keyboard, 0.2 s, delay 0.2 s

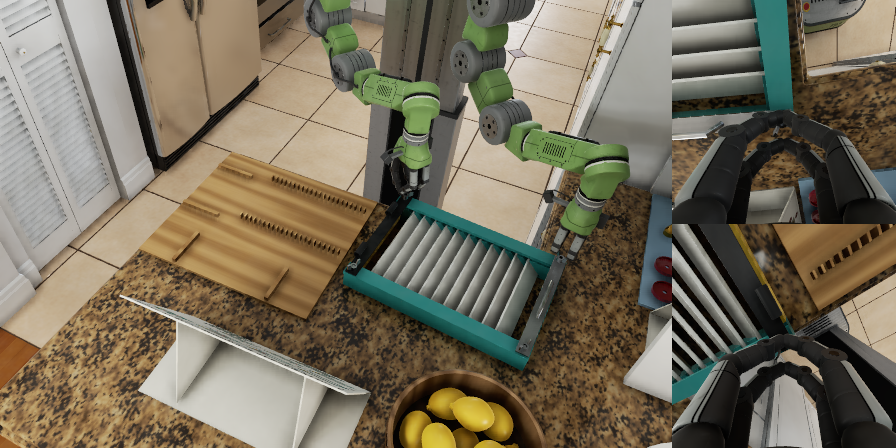R 210 958 1058, 0 100 0, -54 0 84, 0, tips 18 -4 145, 18 5 146, -18 5 146, -18 -4 146. L 555 959 857, 0 100 -1, 60 0 80, 0, tips 19 3 146, 18 -6 146, -18 -4 146, -18 5 146. Base. Camera 1053, 2 72 69, 100 -3 0

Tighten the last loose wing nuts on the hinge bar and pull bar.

R> f5 e5 L> f5 e5
